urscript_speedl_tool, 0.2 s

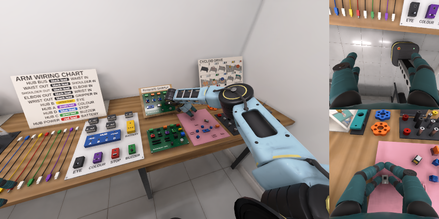R 187 470 555, 67 69 26, 37 0 -93, 0, tips 19 -6 132, 19 8 132, -19 17 132, -19 -13 131. L -435 312 50, 0 100 0, 94 0 35, 112, tips 19 66 131, 19 -66 131, -19 -66 131, -19 66 131. Base. Camera 1302, 0 63 77, 100 0 0

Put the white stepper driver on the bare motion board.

speedl(in_tool([0.004, 0.000, -0.006, 0.00, 0.00, 0.00]), a=5) # right
rq_move(255) # right
set_thumb([0.000, 0.005, 0.000]) # right
set_index([0.000, -0.005, -0.003]) # right
set_middle([0.000, -0.005, -0.001]) # right
set_ring([0.000, 0.005, -0.001]) # right
speedl(in_tool([0.000, 0.000, 0.000, 0.00, 0.00, 0.00]), a=5) # left
rq_move(0) # left
set_thumb([0.000, 0.000, 0.000]) # left
set_index([0.000, 0.000, 0.000]) # left
set_middle([0.000, 0.000, 0.000]) # left
set_ring([0.000, 0.000, 0.000]) # left
set_base([0.000, 0.000, 0.00])
